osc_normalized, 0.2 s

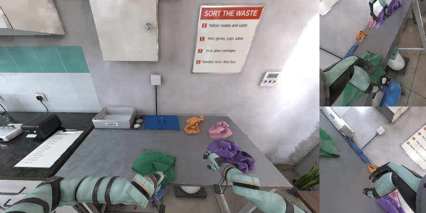R 450 -235 77, 42 9 -90, 88 18 43, 26, tips 13 20 105, 18 59 105, 3 59 105. L 353 11 35, 3 -2 -100, -90 43 -4, 34, tips 13 -16 104, 18 -63 105, 4 -62 105. Base. Head 2 27. Camera 107 1 600, 87 2 -50, 3 -100 0

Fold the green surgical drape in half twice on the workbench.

[0.000, 0.000, 0.000, 0.000, 0.000, 0.000, 0.34, 0.000, 0.000, 0.000, 0.000, 0.000, 0.000, 0.000, 0.000, 0.000, -0.032, 0.008, -0.014, -0.079, -0.171, -0.029, 0.16, 0.000, 0.000, 0.000, 0.000, 0.000, 0.000, 0.000, 0.000, 0.000, 0.000, 0.000, 0.000, 0.000, 0.000]
